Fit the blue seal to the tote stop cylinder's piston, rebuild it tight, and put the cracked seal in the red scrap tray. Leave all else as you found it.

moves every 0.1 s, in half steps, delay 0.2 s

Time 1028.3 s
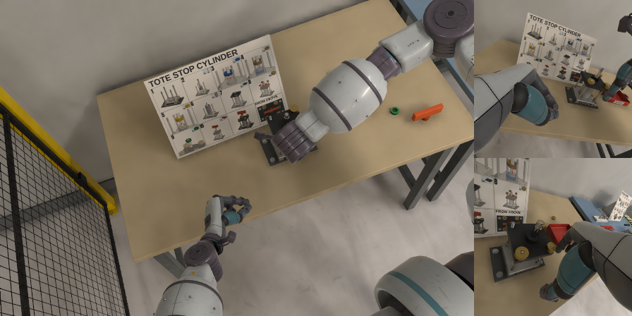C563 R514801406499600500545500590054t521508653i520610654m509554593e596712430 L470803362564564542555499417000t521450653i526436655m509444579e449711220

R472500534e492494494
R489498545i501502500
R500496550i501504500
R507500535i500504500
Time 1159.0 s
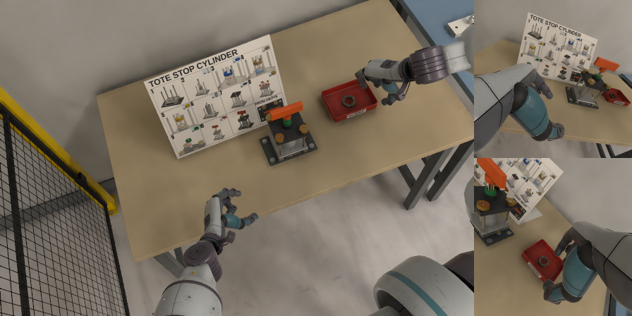C563 R571795445500600500435500576039t522517646i522600646m509554593e702715430 L470803362564564542555499417042t521485653i522399655m509446592e449711220

hold
hold
hold
hold
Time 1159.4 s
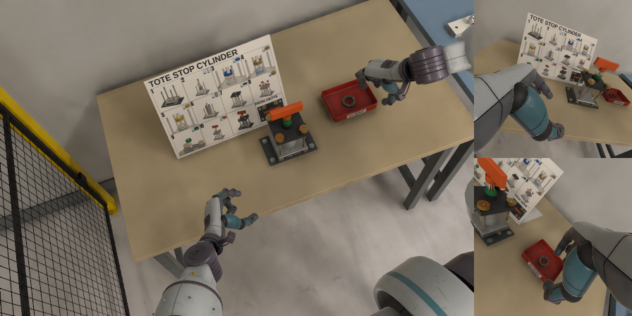C563 R571795445500600500435500576039t522517646i522600646m509554593e702715430 L470803362564564542555499417042t521485653i522399655m509446592e449711220

hold
hold
hold
hold
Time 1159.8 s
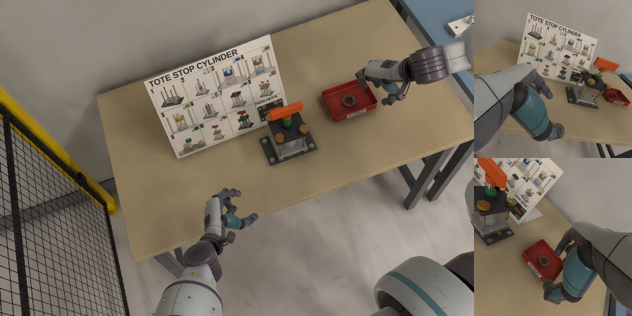C563 R571795445500600500435500576039t522517646i522600646m509554593e702715430 L470803362564564542555499417042t521485653i522399655m509446592e449711220

done
